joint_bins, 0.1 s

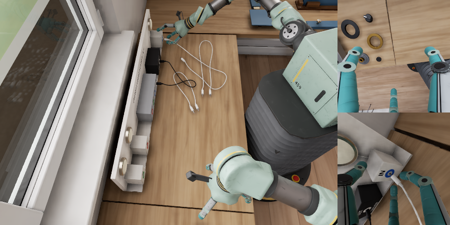R joints 37 96 -68 93 41 -20 -106, 453 -692 772, 72 -29 -64, -59 23 -77, 65, tips 0 -73 147, 21 12 147, -21 12 147. L joints 115 35 -102 76 -112 120 -91, 561 242 991, 0 0 -100, 0 -100 0, 142, tips 0 82 147, 71 -41 147, -71 -41 147. Torso joints 229. Base. Camera 716 338 1690, -11 -50 -86, -96 29 -4

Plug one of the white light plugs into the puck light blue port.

130 128 125 129 121 128 135 117 128 128 128 128 128 128 128 128 128 128 128 128 128 128 128 128 255 128 128 128 128 128 128 128 128 128 128 128 128 128
